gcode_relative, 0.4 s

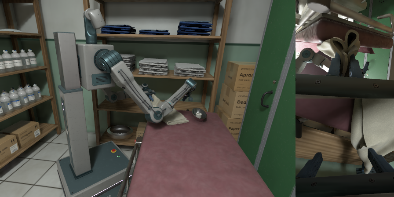R 622 -292 765, 14 58 -80, -97 23 0, 95. L 585 -30 699, -16 -93 -34, 99 -17 0, 15. Camera -334 -1102 1199, 59 74 -33, 79 -61 2

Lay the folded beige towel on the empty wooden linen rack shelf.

T1 G91 G1 X-73.5 Y-56.0 Z-9.8 A0.7 B-0.2 C-2.9 S94.6
T2 G91 G1 X0.0 Y0.0 Z0.0 A0.0 B0.0 C0.0 S8.8
